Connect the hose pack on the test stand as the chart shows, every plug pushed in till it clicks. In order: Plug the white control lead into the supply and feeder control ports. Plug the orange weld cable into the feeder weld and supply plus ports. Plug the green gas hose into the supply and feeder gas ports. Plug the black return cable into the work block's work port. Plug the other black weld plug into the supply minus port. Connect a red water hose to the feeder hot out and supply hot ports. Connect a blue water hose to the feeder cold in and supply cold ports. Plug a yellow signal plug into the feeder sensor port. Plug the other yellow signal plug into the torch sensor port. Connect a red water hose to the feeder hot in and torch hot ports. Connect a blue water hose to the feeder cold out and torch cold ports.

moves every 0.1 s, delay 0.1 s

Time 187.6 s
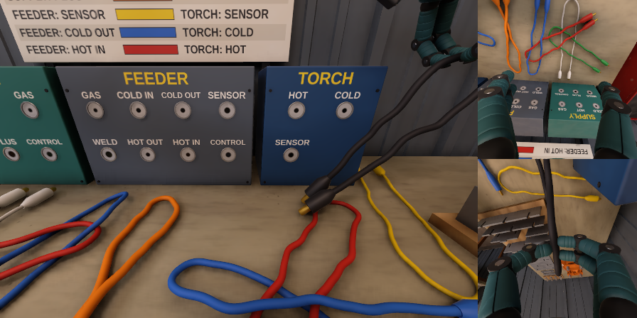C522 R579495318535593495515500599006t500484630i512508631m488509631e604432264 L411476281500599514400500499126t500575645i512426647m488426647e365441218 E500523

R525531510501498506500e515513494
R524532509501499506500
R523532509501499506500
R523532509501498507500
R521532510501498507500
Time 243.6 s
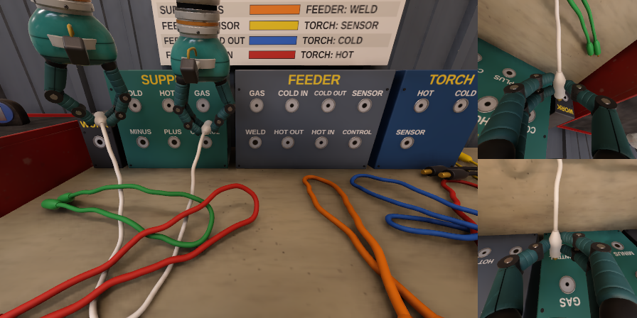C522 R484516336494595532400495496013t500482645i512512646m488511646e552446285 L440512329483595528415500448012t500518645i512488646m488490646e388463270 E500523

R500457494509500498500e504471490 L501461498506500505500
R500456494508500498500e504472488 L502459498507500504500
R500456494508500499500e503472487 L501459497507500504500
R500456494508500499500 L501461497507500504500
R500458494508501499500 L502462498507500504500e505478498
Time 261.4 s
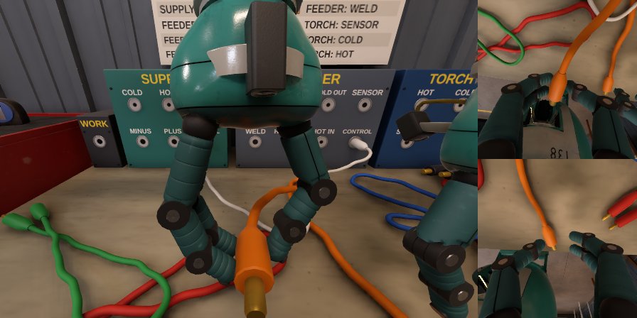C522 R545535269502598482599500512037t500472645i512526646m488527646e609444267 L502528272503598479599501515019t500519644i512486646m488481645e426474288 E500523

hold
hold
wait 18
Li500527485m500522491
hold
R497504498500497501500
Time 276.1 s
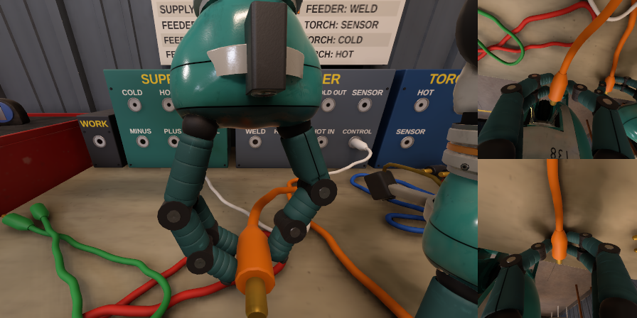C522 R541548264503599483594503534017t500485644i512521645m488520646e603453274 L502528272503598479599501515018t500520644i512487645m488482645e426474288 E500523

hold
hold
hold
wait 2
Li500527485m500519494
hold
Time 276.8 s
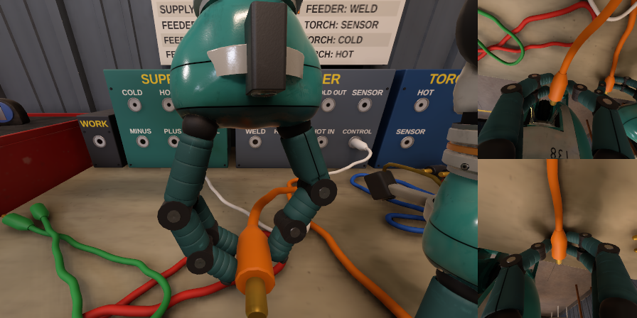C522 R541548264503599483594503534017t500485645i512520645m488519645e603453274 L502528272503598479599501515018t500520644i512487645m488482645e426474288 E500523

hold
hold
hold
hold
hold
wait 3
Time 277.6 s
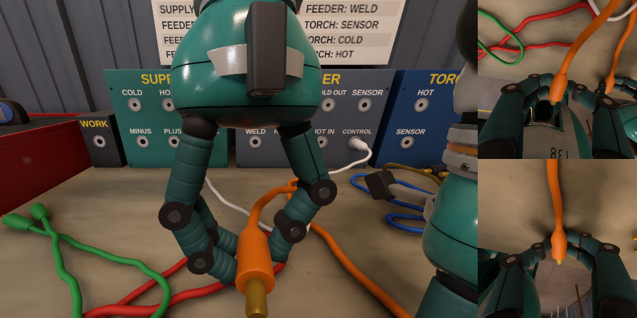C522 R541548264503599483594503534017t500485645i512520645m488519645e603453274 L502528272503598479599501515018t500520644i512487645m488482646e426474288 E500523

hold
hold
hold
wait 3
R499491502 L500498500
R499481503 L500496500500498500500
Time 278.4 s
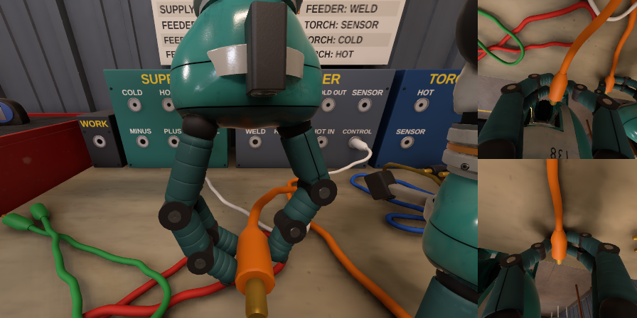C522 R541548264503599483594503534017t500485645i512520645m488519645e603453274 L502528272503598479599501515018t500520644i512487645m488482646e426474288 E500523

R499471504499500500500t500526487i500482494m500471485 L500491500
R500465504498499500500t500521491i500486496m500475488e504477489 L500487500499497499500
R502460502497498499500t500523490i500485495m500474487e503474488 L501479500498496499500
R504458500495497497500t500526487i500482494m500472486 L503472500496495499500
R506457497494496497500t500530483i500480492m500470484 L504467499494495499500e501484500
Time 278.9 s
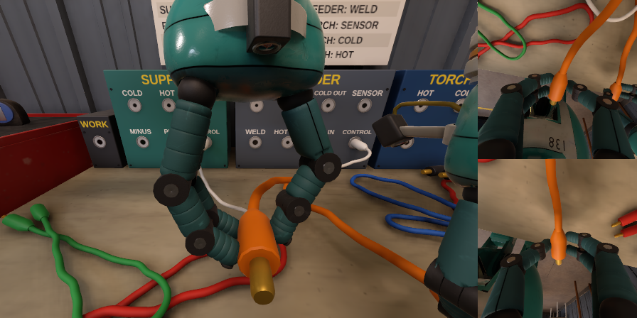C522 R541532266503598481594504535018t500484645i512520646m488518645e605443269 L503522272505597477598500519018t500520644i512487645m488482646e425471288 E500523

R507454496494496497500i500481492 L504463500494495499500e501481499
R508454495493496496500 L504462500494494499500e501482499
R508456495493495496500t500530484 L503463499494494498500e501485500
R507455496493495496500 L504462500494494498500e501485499
R507455495493496495500 L504462500494494498500e502484499
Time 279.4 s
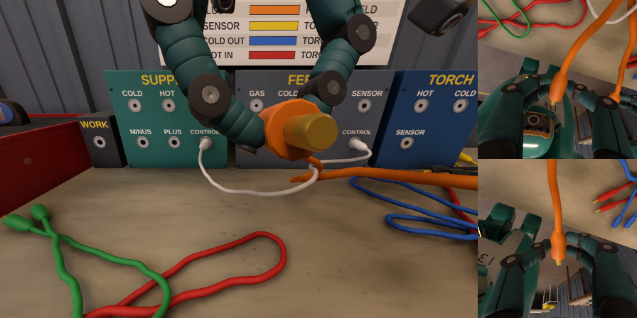C522 R545508263511595470591502542017t500484645i512519646m488518645e607433262 L505503271510594467596500528018t500520644i512487645m488482646e426462288 E500523

R507455495494496495500 L504462499494494498500e501484498
R508456495494495496500 L503464499494494498500e501486498
R507456496494495496500 L503464499494494498500e502485498
R507460496494496496500 L503467500494495498500e502487498
R505469496495497496500 L503474500496496498500e502490499
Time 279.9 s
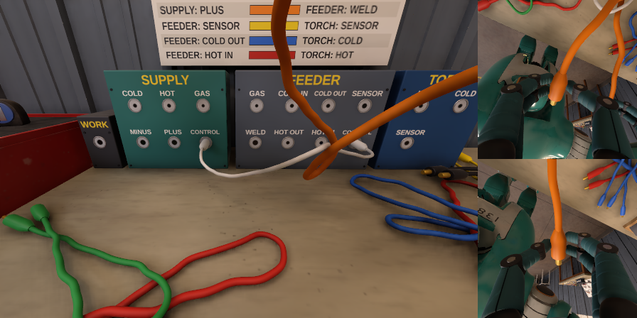C522 R549484260521590461587501549017t500484645i512519646m488518645e606424257 L507482271517589458592500538018t500520644i512487645m488482646e427454287 E500523

R504478497497498497500 L502481500498497499500e502491499
R502489499 L501491500e501496499
L501496500500499500500e500498499
hold
R500501500
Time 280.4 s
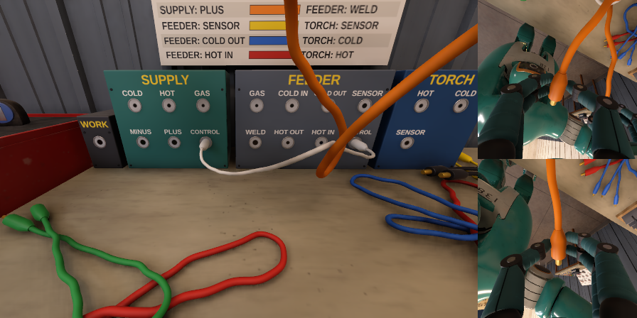C522 R551474259526587458585500552017t500484645i512519646m488518645e604421256 L508474270521587455591500542018t500520644i512487645m488482646e428451286 E500523

L499500500500500500500
Rm500471485
hold
hold
hold
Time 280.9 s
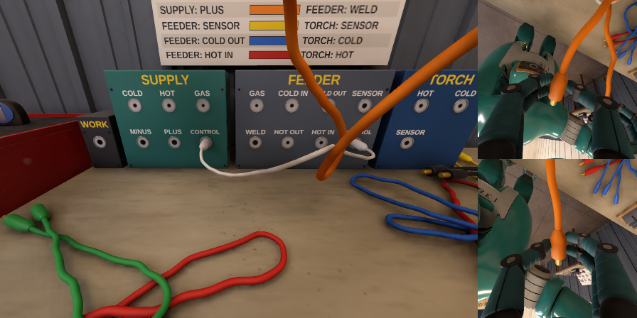C522 R551474259526587457585500552017t500484645i512519646m488518645e604421256 L508474270521587455591499542018t500520644i512487645m488482646e427451286 E500523

hold
hold
Li500527485m500520492
hold
hold
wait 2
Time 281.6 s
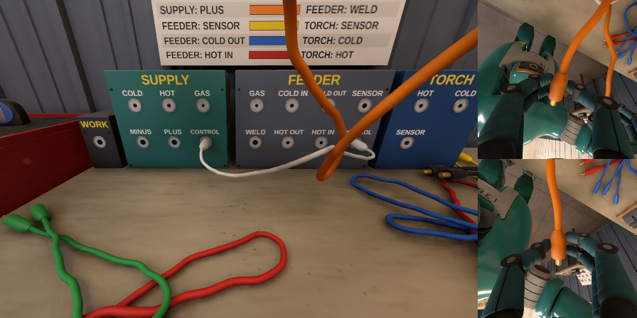C522 R551474259526587457585500552017t500484645i512519646m488518645e604421256 L508474270521587455591499542018t500520644i512487645m488482645e427451286 E500523

hold
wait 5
Rt500530483i500480492m500472486
hold
hold
hold
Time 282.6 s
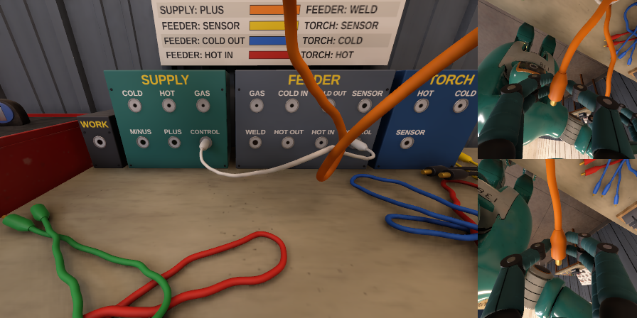C522 R551474259526587457585500552017t500484645i512519646m488518645e604421256 L508474270521587455591499542018t500520644i512487645m488482645e427451286 E500523

hold
hold
hold
hold
hold
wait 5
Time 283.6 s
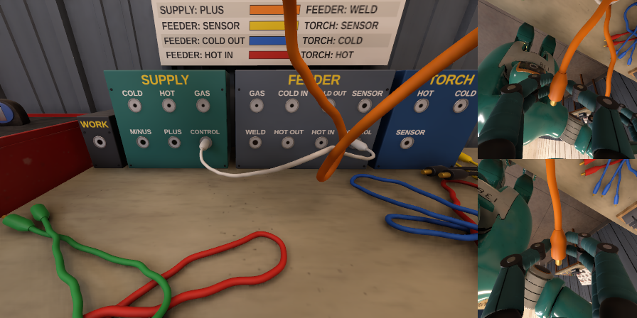C522 R551474259526587457585500552017t500484645i512519646m488518645e604421256 L508474270521587455591499542018t500520644i512487645m488482645e427451286 E500523

hold
hold
hold
hold
hold
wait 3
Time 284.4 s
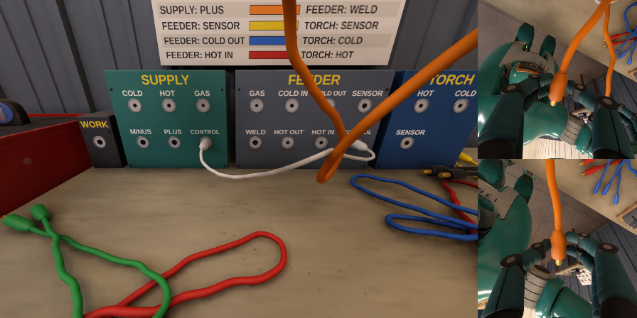C522 R551474259526587457585500552017t500484645i512519646m488518645e604421256 L508474270521587455591499542018t500520644i512487645m488482645e427451286 E500523

hold
hold
hold
Ri500480491m500472487
hold
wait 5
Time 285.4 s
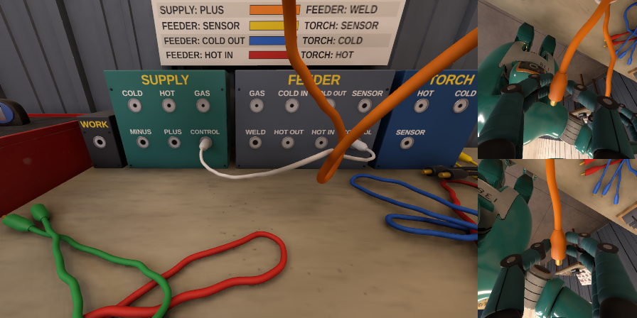C522 R551474259526587457585500552017t500484645i512519646m488518645e604421256 L508474270521587455591499542018t500520644i512487645m488482645e427451286 E500523

hold
hold
hold
hold
hold
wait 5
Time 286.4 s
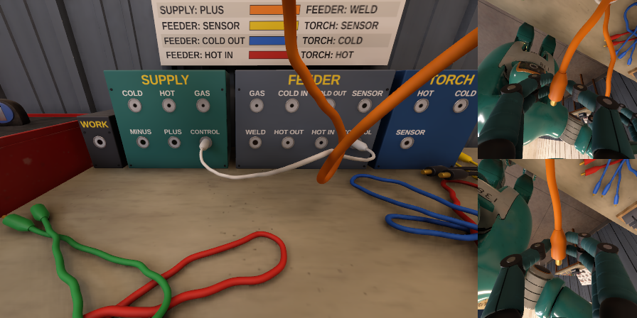C522 R551474259526587457585500552017t500484645i512519646m488518645e604421256 L508474270521587455591499542018t500520644i512487645m488482645e427451286 E500523

hold
hold
hold
Rm500473488
hold
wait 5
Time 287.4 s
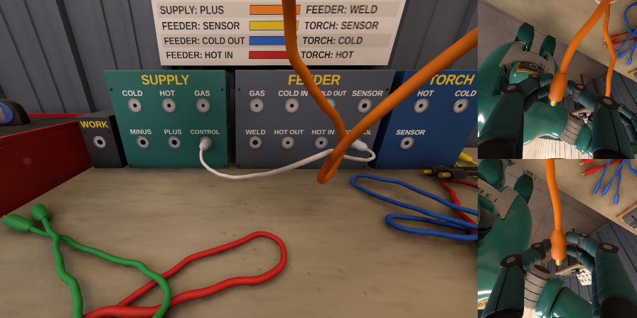C522 R551474259526587457585500552017t500484645i512519646m488519645e604421256 L508474270521587455591499542018t500520644i512487645m488482645e427451286 E500523

hold
hold
hold
hold
hold
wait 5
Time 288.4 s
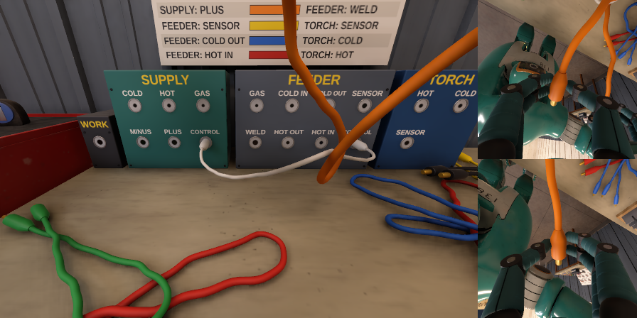C522 R551474259526587457585500552017t500484645i512519646m488519645e604421256 L508474270521587455591499542018t500520644i512487645m488482645e427451286 E500523

hold
hold
hold
hold
hold
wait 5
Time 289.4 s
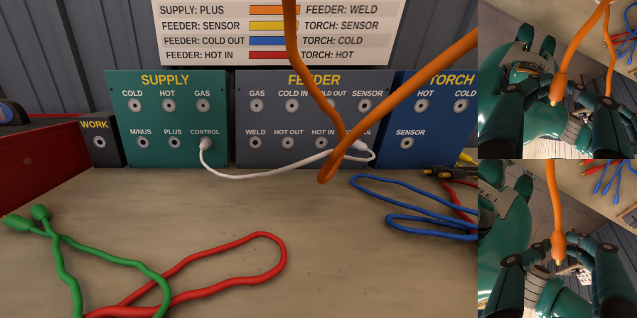C522 R551474259526587457585500552017t500484645i512519646m488519645e604421256 L508474270521587455591499542018t500520644i512487645m488482645e427451286 E500523

hold
hold
hold
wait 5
Rt500531482i500479491m500473489
hold
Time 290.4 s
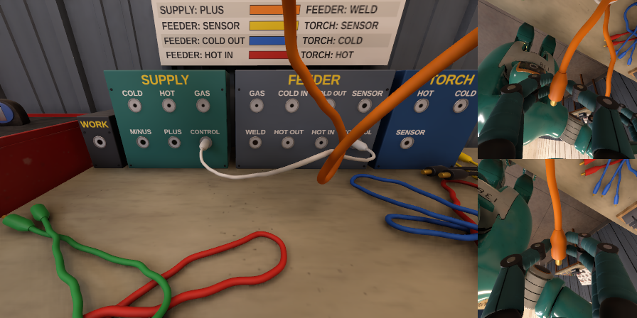C522 R551474259526587457585500552017t500484645i512519646m488519645e604421256 L508474270521587455591499542018t500520644i512487645m488482645e427451286 E500523

hold
hold
hold
hold
hold
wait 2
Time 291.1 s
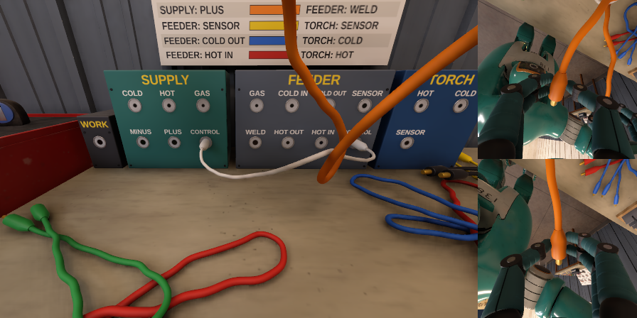C522 R551474259526587457585500552017t500484645i512519646m488519646e604421256 L508474270521587455591499542018t500520644i512487645m488482645e427451286 E500523

hold
hold
hold
hold
hold
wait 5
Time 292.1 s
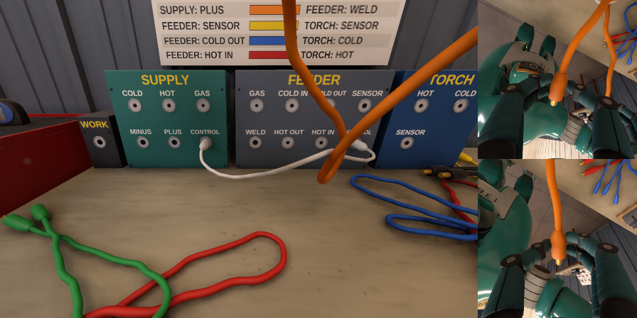C522 R551474259526587457585500552017t500484645i512519646m488519646e604421256 L508474270521587455591499542018t500520644i512487645m488482645e427451286 E500523

hold
R508497499500498500500 L508497499500497501500t500470484m500519493
R517494498500495500500 L517494497499494500500
R526491497500493499500 L526491495499491500500
R531489496499491499500e516500482 L531490494499490500500e518488499
R533488496499490499500e513488471 L533489494499489499500e519486498
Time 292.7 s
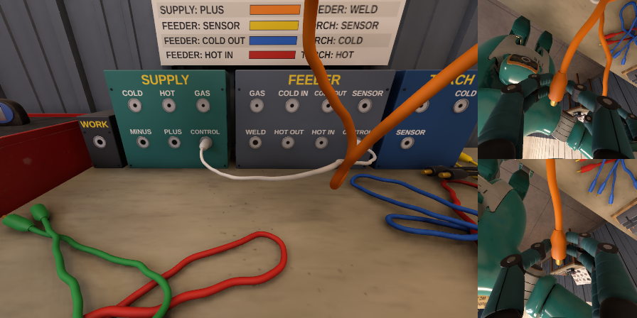C522 R557472258529586459582500557017t500484645i512519646m488519646e608422253 L515472269525586455587500549018t500520644i512487645m488482645e432450286 E500523

R532488496499491499500e508478464 L531489494499489499500e518488498
R526490496499492499500e504479467 L525491495499491499500e515491498
R519493497500494499500e501485476 L519494496499493499500e511493499
R510496499e500492487 L510497498
hold
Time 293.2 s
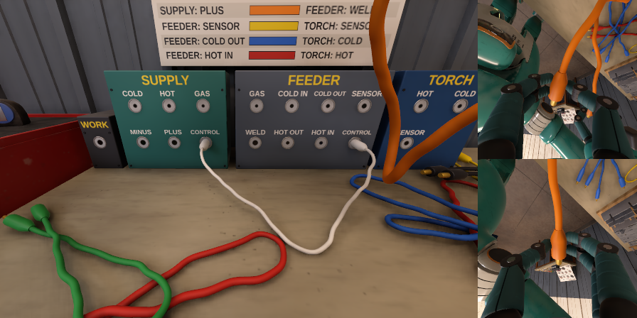C522 R572467256536585462572500570017t500485645i512520646m488519646e613414237 L530467267533585459578500563018t500520644i512487645m488482645e441444285 E500523

hold
hold
hold
L500499500
R500499500500500500500
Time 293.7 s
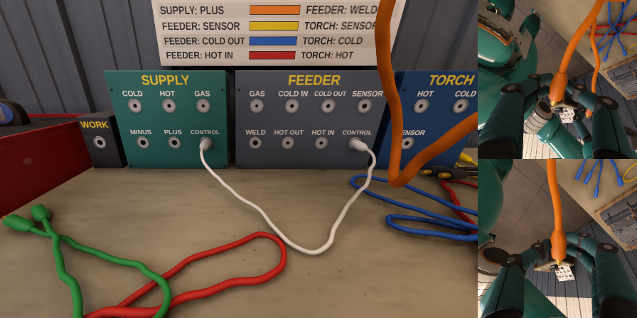C522 R573466256537585462572500570017t500485645i512520646m488519646e613414236 L531467266534584459577500563018t500520644i512487645m488482645e441444285 E500523

hold
hold
hold
hold
hold
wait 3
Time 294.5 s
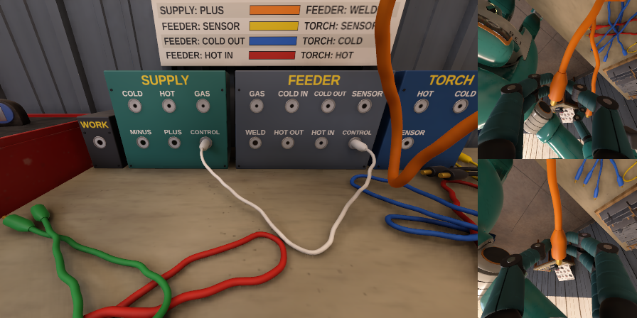C522 R573466256537585462571500570017t500485645i512520646m488519646e613414236 L531466266534584459577500563018t500520644i512487645m488482645e441443285 E500523

hold
hold
hold
hold
hold
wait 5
